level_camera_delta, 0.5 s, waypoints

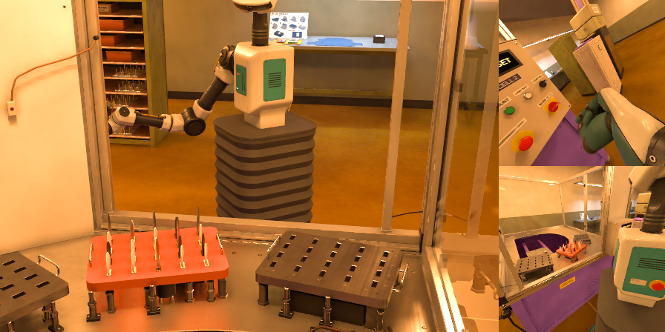R -654 729 2176, -3 33 -94, -100 -7 1, 0, tips 21 45 81, 17 48 125, 6 44 74, -10 40 66, -22 39 60. Base. Camera 879, 0 35 94, 100 0 0

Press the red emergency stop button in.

R551532354491495493500t500500500i500500500m500500501r501500501l500500501
